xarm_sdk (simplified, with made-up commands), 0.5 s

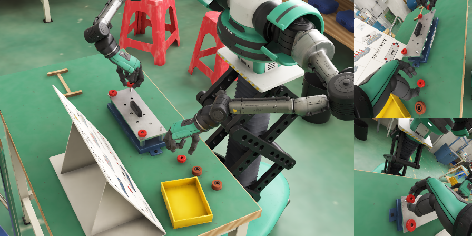R 436 -116 94, 0 0 -100, -84 55 0, 17, tips 14 31 124, 24 65 125, 6 62 126, -10 43 56, -22 42 51. L 413 219 55, 0 1 -100, -70 71 0, 36, tips 15 -21 125, 24 -72 125, 7 -72 125, -10 -40 66, -21 -40 60. Base. Camera 997 1160 1053, -40 -67 -62, -88 48 5
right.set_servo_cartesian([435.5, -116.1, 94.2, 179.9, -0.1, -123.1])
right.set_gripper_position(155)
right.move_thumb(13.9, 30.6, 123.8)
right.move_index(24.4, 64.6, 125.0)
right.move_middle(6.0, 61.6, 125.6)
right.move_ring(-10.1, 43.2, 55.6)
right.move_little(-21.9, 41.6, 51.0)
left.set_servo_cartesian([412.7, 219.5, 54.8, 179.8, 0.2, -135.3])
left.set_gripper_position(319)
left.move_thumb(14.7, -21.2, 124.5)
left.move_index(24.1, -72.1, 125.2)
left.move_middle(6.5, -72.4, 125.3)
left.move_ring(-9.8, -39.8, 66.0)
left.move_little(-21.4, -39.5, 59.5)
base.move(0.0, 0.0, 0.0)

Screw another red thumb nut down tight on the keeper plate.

right.set_servo_cartesian([434.1, -117.4, 94.0, 179.9, -0.1, -123.1])
right.set_gripper_position(18)
right.move_thumb(15.9, 47.7, 118.6)
right.move_index(22.0, 54.9, 122.2)
right.move_middle(5.9, 53.5, 122.1)
right.move_ring(-10.4, 42.7, 55.6)
right.move_little(-21.4, 41.1, 51.5)
left.set_servo_cartesian([412.5, 219.4, 54.9, 179.8, 0.2, -135.4])
left.set_gripper_position(322)
left.move_thumb(14.9, -21.3, 124.5)
left.move_middle(6.5, -72.9, 125.4)
left.move_ring(-9.9, -39.8, 66.0)
left.move_little(-20.9, -39.6, 59.0)
base.move(0.0, 0.1, 0.0)
